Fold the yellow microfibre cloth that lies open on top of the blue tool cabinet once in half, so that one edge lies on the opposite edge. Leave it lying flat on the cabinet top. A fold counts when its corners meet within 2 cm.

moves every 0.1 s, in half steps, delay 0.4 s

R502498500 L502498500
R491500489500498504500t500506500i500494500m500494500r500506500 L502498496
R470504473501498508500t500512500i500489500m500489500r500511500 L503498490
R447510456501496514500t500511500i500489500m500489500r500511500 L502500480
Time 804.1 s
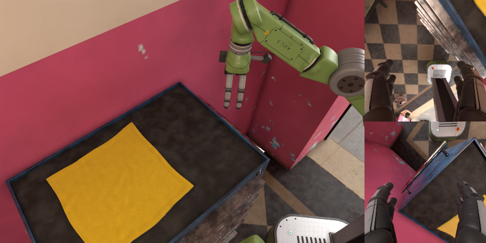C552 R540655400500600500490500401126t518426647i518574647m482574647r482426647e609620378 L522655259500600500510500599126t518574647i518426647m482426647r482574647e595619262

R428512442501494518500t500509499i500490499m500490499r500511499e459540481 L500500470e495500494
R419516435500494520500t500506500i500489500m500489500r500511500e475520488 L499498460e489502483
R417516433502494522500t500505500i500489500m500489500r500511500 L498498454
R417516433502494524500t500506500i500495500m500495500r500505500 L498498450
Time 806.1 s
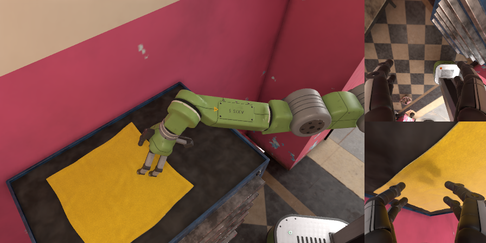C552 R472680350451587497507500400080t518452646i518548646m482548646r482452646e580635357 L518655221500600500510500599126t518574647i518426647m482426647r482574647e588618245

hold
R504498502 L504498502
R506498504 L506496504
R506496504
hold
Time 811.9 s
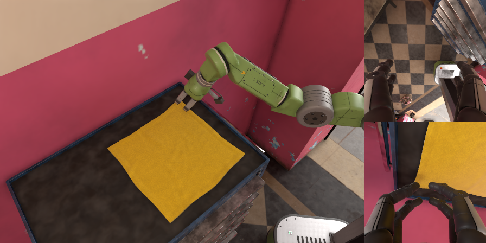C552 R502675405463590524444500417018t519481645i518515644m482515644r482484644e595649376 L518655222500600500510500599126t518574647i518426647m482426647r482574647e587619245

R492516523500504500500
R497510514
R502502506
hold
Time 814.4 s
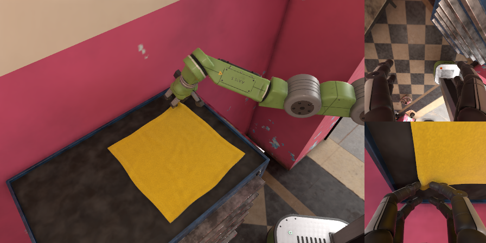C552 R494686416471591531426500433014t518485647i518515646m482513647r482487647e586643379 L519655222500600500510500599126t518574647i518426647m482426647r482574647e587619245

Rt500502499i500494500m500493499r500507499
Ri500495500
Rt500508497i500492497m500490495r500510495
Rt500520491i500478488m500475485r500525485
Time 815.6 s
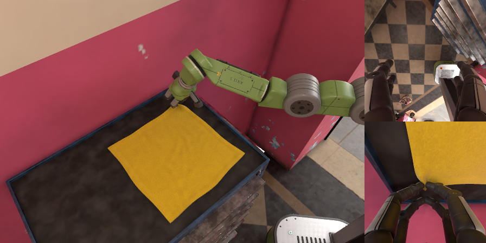C552 R493686415472591531426500433000t518492647i518508646m482504647r482495647e585642379 L519655222500600500510500599126t518574647i518426647m482426647r482574647e587619245

R559442441509500509500r500539470
R564454435509500509500
R564468435509500507500
R559482437510502505500
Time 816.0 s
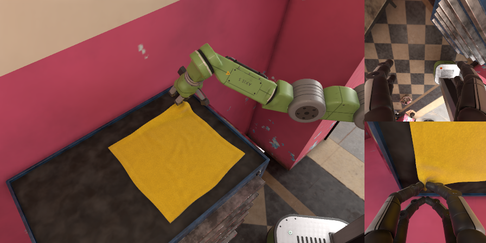C552 R498675409469589534426500433000t518492647i518508646m482505647r482495647e590645375 L518655222500600500510500599126t518574647i518426647m482426647r482574647e588619245

R544492455508502505500
R522498480
R506500497
hold
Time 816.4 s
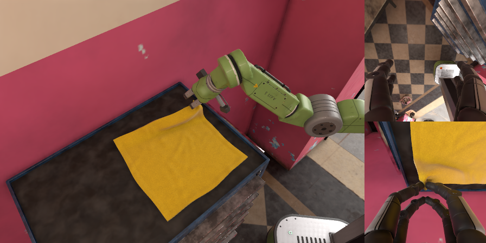C552 R511665396463584540426499433000t518492647i518508646m482504647r482495647e600652367 L519655222500600500510500599126t518574647i518426647m482426647r482574647e587619245

hold
hold
hold
hold
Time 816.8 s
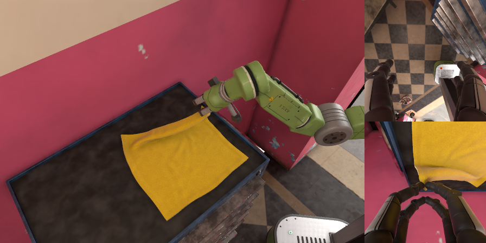C552 R516663390461581543426500433000t518492647i518508646m482504647r482495647e605655363 L519655222500600500510500599126t518574647i518426647m482426647r482574647e587619245

hold
R524500480502502502500
R546502456506504504500
R565512439509504507500
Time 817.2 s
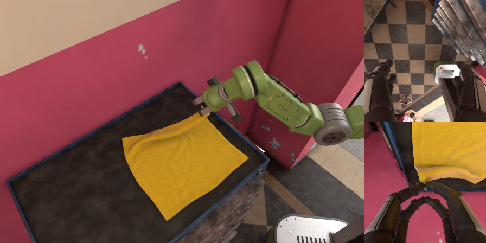C552 R516664390461582543426500433000t518492647i518508646m482504647r482495647e605655363 L518655222500600500510500599126t518574647i518426647m482426647r482574647e587619245

R575524436509504509500
R577542436509506509500
R573552442509506507500
R562554451509506507500
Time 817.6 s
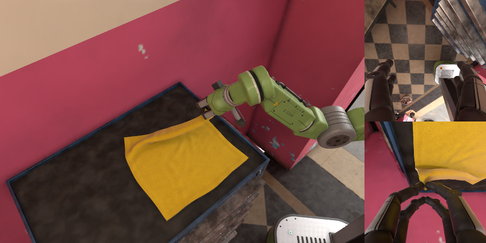C552 R520664386461580545425500434000t518492647i518508646m482504647r482495647e609657360 L518655222500600500510500599126t518574647i518426647m482426647r482574647e587619245

R549552460508506505500
R535544471506504502500
R524536478
R515520489
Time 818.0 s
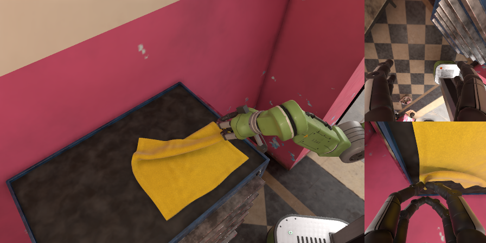C552 R535671372457574552423499436000t518492647i518507646m482504647r482495647e625667355 L519655221500600500510500599126t518574647i518426647m482426647r482574647e587619245

hold
hold
hold
Rt500526484i500467478m500465475r500535475
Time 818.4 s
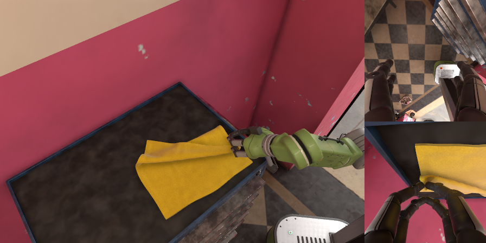C552 R542680365456570556421500439000t518492647i518507646m482504647r482495647e634673354 L518655222500600500510500599126t518574647i518426647m482426647r482574647e587619245

Rt500513492i500482490m500482488r500518488
Rt500496499i500503499m500505498r500495498
Rt500490500i500510501m500513500r500487500
Rt500489500i500512501
hold
Rt500498500i500504500
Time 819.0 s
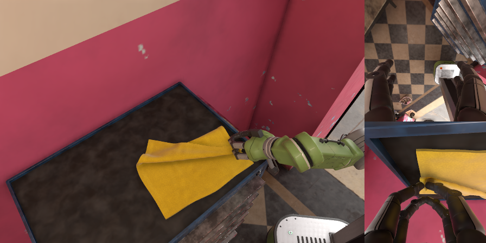C552 R543681365457571556421500439000t518492647i518508646m482505647r482495647e634673354 L518655222500600500510500599126t518574647i518426647m482426647r482574647e587619245

Ri500501500
Ri500499500
hold
R496486502t500496500i500504500m500506500r500495500
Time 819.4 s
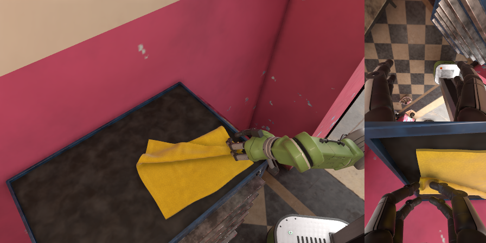C552 R543681365457571556421500439021t518481646i518518646m482516647r482484647e634673354 L518655222500600500510500599126t518574647i518426647m482426647r482574647e587619245

R482464503
R457450507498494500500t500496500
R429452510496482498500m500502500
R407460512494472496500r500499500
R397470514494466496500
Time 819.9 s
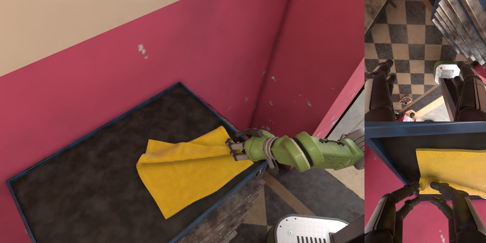C552 R543681365457571556421500439022t518481646i518519646m482518647r482482647e633673354 L518655222500600500510500599126t518574647i518426647m482426647r482574647e587619245

R395480513494462496500
R395488513495462494500
R393492513495462494500e430456522
R393498511494462496500
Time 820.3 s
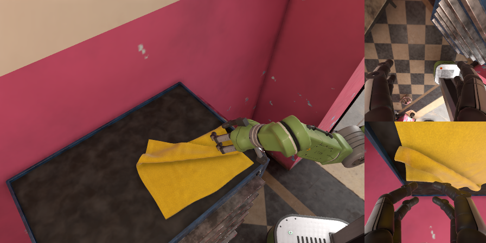C552 R531672366453572551426501432029t518477646i518522646m482523647r482478647e621667353 L519655222500600500510500599126t518574647i518426647m482426647r482574647e587619245

R395504511494460496500
R395512511495460494500
R401514510494464496500
R415520509496472498500
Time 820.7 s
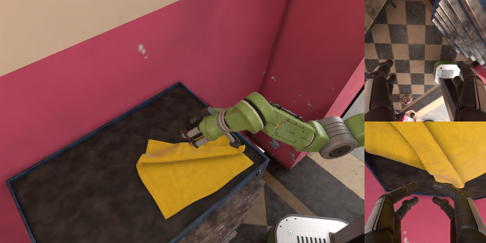C552 R505669368446577534449502414030t518477646i518522646m482523647r482477647e605659356 L518655222500600500510500599126t518574647i518426647m482426647r482574647e587619245

R437524509498482500500
R463526505
R484520503
hold
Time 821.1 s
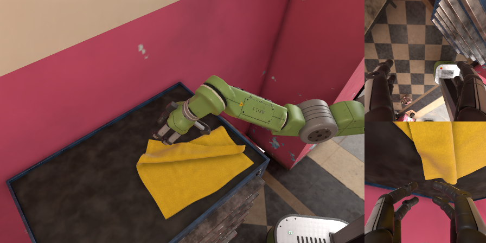C552 R482671370444582516473501404030t518477646i518522646m482523647r482477647e590647361 L518655222500600500510500599126t518574647i518426647m482426647r482574647e588619245

R502504500
hold
R504500502
R504508502
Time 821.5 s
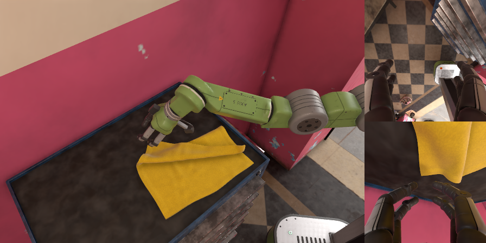C552 R472676371444582511480500402030t518477646i518522646m482523647r482477647e583641363 L518655222500600500510500599126t518574647i518426647m482426647r482574647e588619245

R502526500
R502538498
R504538498
R504530500
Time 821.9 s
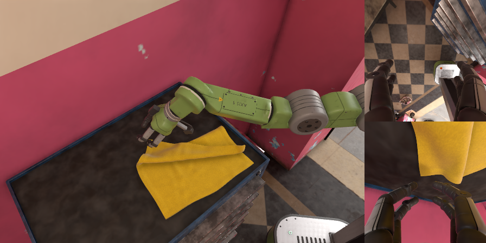C552 R472677371444582511480500402030t518477646i518522646m482523647r482477647e584641363 L518655222500600500510500599126t518574647i518426647m482426647r482574647e588619245

R504518500
R504510502
Ri500501501
R504508500t500505500i500497501m500495500r500505500
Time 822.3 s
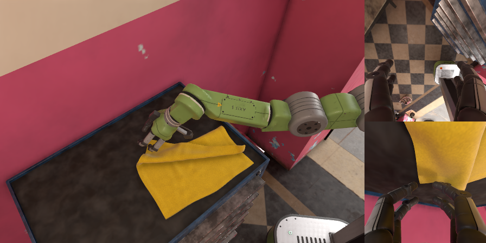C552 R472683370444582511480500402030t518477646i518522646m482523647r482477647e584644363 L518655222500600500510500599126t518574647i518426647m482426647r482574647e588619245

R502508498
R502508496t500505500i500497501m500495500r500505500
R502508498t500505500i500497501m500494500r500505500
R502508498t500505500i500497501m500495500r500505500
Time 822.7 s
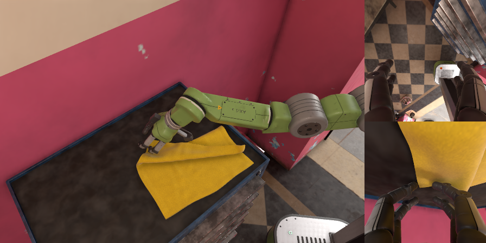C552 R472685370443581511480500402029t518477646i518522646m482523647r482477647e584645363 L519655221500600500510500599126t518574647i518426647m482426647r482574647e587619245

R504508496t500505500i500497501m500494500r500505500
R504508496t500505500i500497501m500494500r500506500
R502508496t500505500i500497501m500494500r500506500
Rt500505500i500497501m500494500r500506500
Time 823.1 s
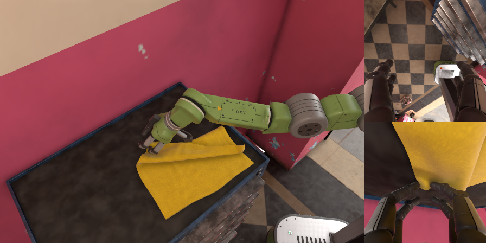C552 R472685369443582511480500402019t518483646i518517646m482518647r482483647e584644363 L519655222500600500510500599126t518574647i518426647m482426647r482574647e587619245

R504508498t500506500i500497501m500494500r500506500
Rt500507500i500496501m500494500r500506500
Rt500507499i500496500m500494499r500506499
R504510500t500508499i500495500m500493499r500507499
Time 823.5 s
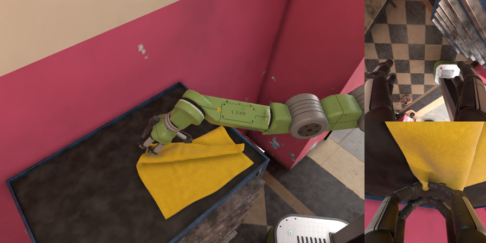C552 R471685368443581511480500402009t518488647i518513646m482511647r482489647e584644362 L518655222500600500510500599126t518574647i518426647m482426647r482574647e587619245

Rt501510495i500491496m500489495r500511495
Rt501521489i500475487m500473485r500526485
Rt501531481i500462476m500461472r500539472
Rt501533479i500459472m500458468r500541468
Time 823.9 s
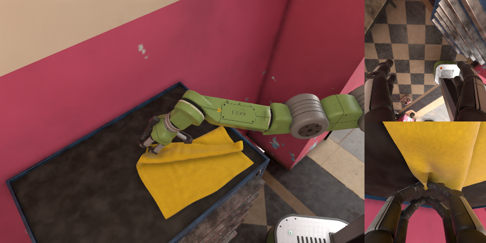C552 R471685368443581511481500402003t518492649i518511647m482506648r482494648e584644362 L519655222500600500510500599126t518574647i518426647m482426647r482574647e587619245

Rr500541469
Ri500460473
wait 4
R504496494
R507480489
R512458479500508502500
R517440469502516504500t501527484i500466480m500466476r500534477
R522436454502522506500t501522488i500473486m500472483r500528483
R525436440501524508500t501524486i500469483m500469480r500531480
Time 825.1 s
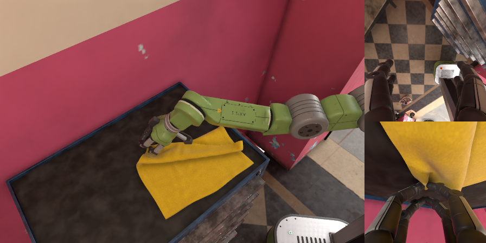C552 R472685367444582511481500402001t518493648i518510646m482504647r482495647e584644361 L518655222500600500510500599126t518574647i518426647m482426647r482574647e587619245

R528448430503526506500t501527484i500466480m500465476r500535477
R528458424503526506500t501530481i500463476m500462472r500538472
R531474418503526506500t501532479i500460473m500459468r500541469
R531486418503524506500
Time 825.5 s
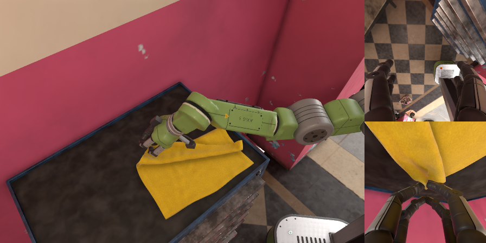C552 R474675360443580517471500404001t518493648i518510646m482504647r482495647e585643356 L518655222500600500510500599126t518574647i518426647m482426647r482574647e588619245

R531502416503524506500
R533514418503524506500t501527484i500467480m500466476r500534477
R530532424505526506500t501521490i500475488m500474485r500526485
R528544432505524506500t501518491i500479491m500478488r500522488
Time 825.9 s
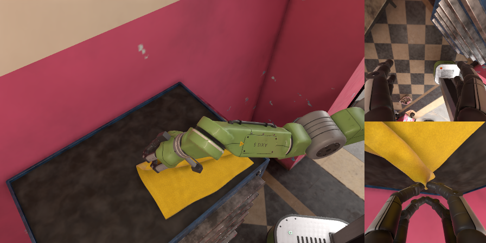C552 R480666342443576531452500412001t518493648i518510646m482504647r482495647e587641345 L518655222500600500510500599126t518574647i518426647m482426647r482574647e587619245

R522552448504518504500
R515552465502512502500
R509544483
R509534491t501520490i500477489m500476486r500524486
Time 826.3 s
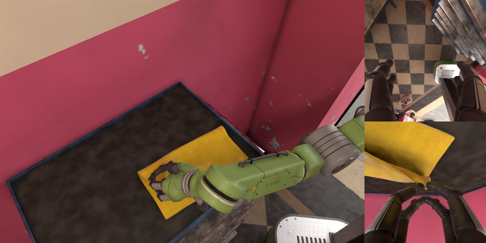C552 R486671326446572544437500422001t517492648i518510646m482505648r482495647e589639332 L518655222500600500510500599126t518574647i518426647m482426647r482574647e588619245

R508520497t501518491i500479490m500477487r500523488
hold
hold
hold
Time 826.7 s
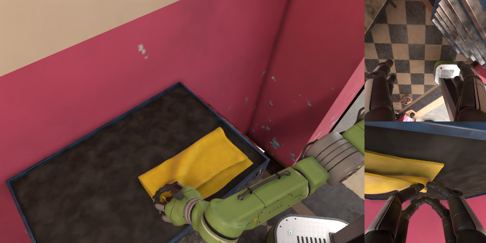C552 R488681319449571549431501427002t517492648i518510646m482505648r482495647e588637325 L518655221500600500510500599126t518574647i518426647m482426647r482574647e588619245

hold
R504498504
R503498506
hold
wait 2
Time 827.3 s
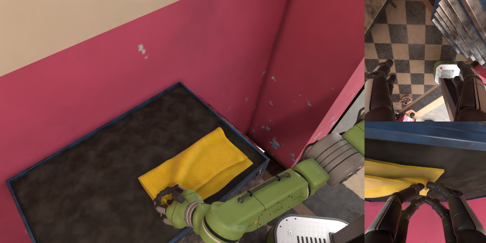C552 R488683318449571548432500427002t517492648i518510646m482505648r482495648e589637325 L518655222500600500510500599126t518574647i518426647m482426647r482574647e588619245

Rt501516492i500481492m500481489r500520489
Rt501506495i500492496m500493494r500507494
Rt501494497i500504499m500508498r500493498
Rt501490498i500508500m500513499r500487499
Rt501490499i500510501
Ri500507501m500508501r500492501
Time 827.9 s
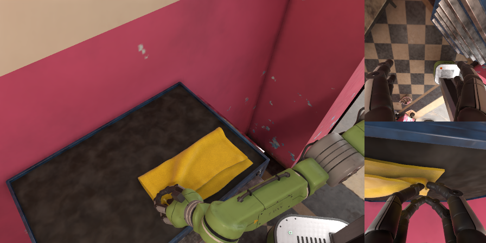C552 R488683318449571548432500427002t517492648i518510646m482505648r482495648e589638325 L518655222500600500510500599126t518574647i518426647m482426647r482574647e587619245

Rt500499501i500503501
hold
Rt500503499i500494498m500494498r500506498
Rt500509497i500485495m500486496r500514496
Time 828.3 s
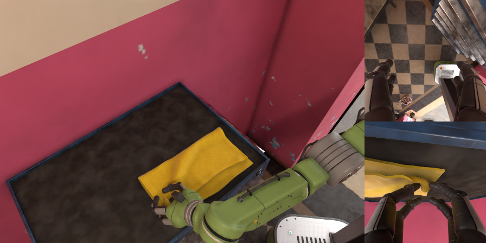C552 R488683318449571548432500427019t518482646i518517646m482516646r482484646e589638325 L518655222500600500510500599126t518574647i518426647m482426647r482574647e587619245

R506492498498500500500t500503499i500492498m500492498r500507498
R511482493496500498500t500477506i500521506m500522506r500478506
R515470487495500494500t500451505i500549506m500550506r500450506
R517458483491500491500t500445500i500556502m500557502r500443502
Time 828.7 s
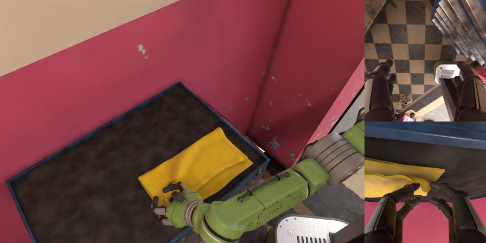C552 R488683318449571548432500427017t518483646i518516646m482515646r482485646e589638325 L518655222500600500510500599126t518574647i518426647m482426647r482574647e587619245

R520442478487500487500t500464496i500544496m500545496r500456496
R524426472483500483500t500483495
R525412470484500481500m500510497
R525408470482500478500m500503499
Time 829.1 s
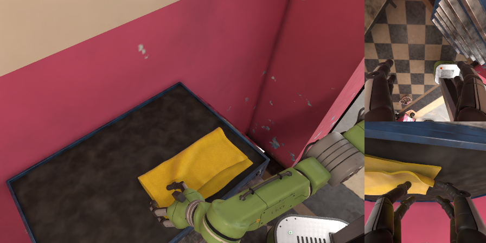C552 R489680316450573547432500427051t519463651i518530651m482529651r482470650e589636325 L518655222500600500510500599126t518574647i518426647m482426647r482574647e588619245

R522416474482500480500t500499500
R520430482485502485500
R515454489491502489500
R510476497e494456502
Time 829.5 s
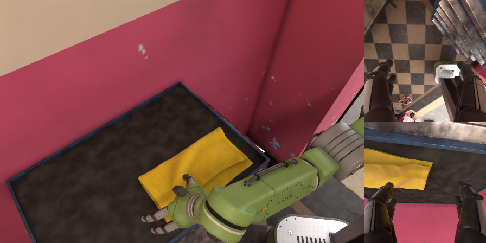C552 R494663309460584537432500427126t519427646i518573647m482573647r482427647e587625323 L518655222500600500510500599126t518574647i518426647m482426647r482574647e588619245

hold
hold
hold
hold
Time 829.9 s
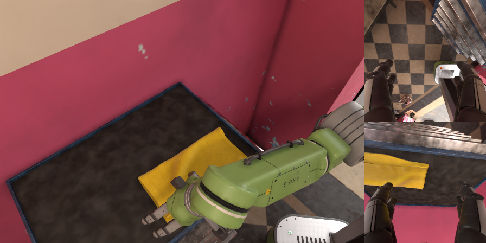C552 R496651304469590529431500427126t519426647i518574647m482574647r482426647e584608323 L518655222500600500510500599126t518574647i518426647m482426647r482574647e588619245

R506498504
R508498505
hold
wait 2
R515502515t500503500i500498500m500497500r500503500
